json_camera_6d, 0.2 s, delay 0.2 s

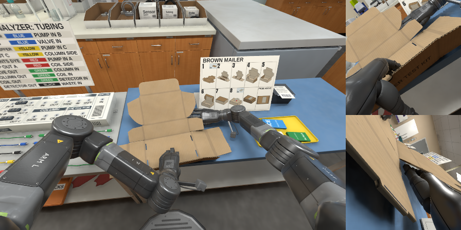R 135 42 801, -49 24 84, -87 -13 -47, 28, tips 55 104 74, 26 141 100, 3 153 102, -18 145 98, -39 121 88. L 15 221 596, 13 52 85, 2 85 -52, 96, tips 15 13 123, 21 -106 124, 3 -108 125, -12 -107 122, -28 -103 103. Base. Head -3 46. Camera 1398, 0 -67 -74
{"right": {"position": [0.135, 0.042, 0.801], "rotation": [-0.001, 0.963, -0.271, -0.873, -0.133, -0.469], "gripper": 0.028, "thumb": [0.055, 0.104, 0.074], "index": [0.026, 0.141, 0.100], "middle": [0.003, 0.153, 0.102], "ring": [-0.018, 0.145, 0.098], "little": [-0.039, 0.121, 0.088]}, "left": {"position": [0.015, 0.221, 0.596], "rotation": [0.991, -0.082, -0.102, 0.017, 0.852, -0.523], "gripper": 0.096, "thumb": [0.015, 0.013, 0.123], "index": [0.021, -0.106, 0.124], "middle": [0.003, -0.108, 0.125], "ring": [-0.012, -0.107, 0.122], "little": [-0.028, -0.103, 0.103]}, "base": [0.000, 0.000, 0.000], "head": [-0.050, 0.801]}

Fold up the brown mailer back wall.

{"right": {"position": [0.130, 0.028, 0.791], "rotation": [0.058, 0.991, -0.118, -0.841, -0.015, -0.541], "gripper": 0.030, "thumb": [0.055, 0.104, 0.075], "index": [0.027, 0.144, 0.096], "middle": [0.005, 0.155, 0.099], "ring": [-0.018, 0.145, 0.097], "little": [-0.039, 0.120, 0.088]}, "left": {"position": [0.016, 0.230, 0.601], "rotation": [0.991, -0.081, -0.110, 0.005, 0.826, -0.564], "gripper": 0.090, "thumb": [0.015, 0.013, 0.123], "index": [0.021, -0.106, 0.124], "middle": [0.006, -0.093, 0.128], "ring": [-0.012, -0.106, 0.122], "little": [-0.028, -0.103, 0.102]}, "base": [0.000, 0.000, 0.000], "head": [-0.052, 0.800]}
